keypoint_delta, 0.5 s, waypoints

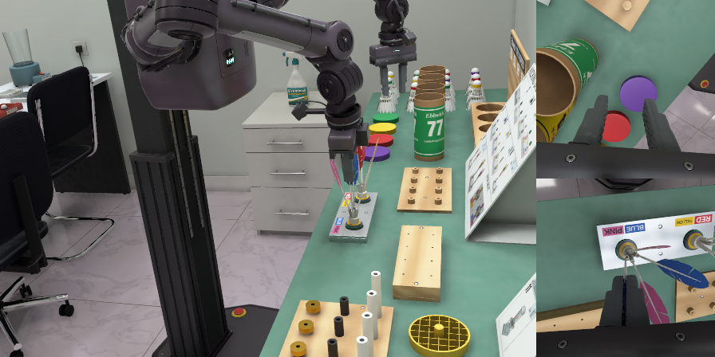R 116 467 1099, 6 98 20, 28 -20 94, 1. L 289 413 1510, 0 100 0, -98 0 -21, 36. Camera 618, -4 38 92, 99 11 0

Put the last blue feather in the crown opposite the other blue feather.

R499503503502499503499501495 L500500500
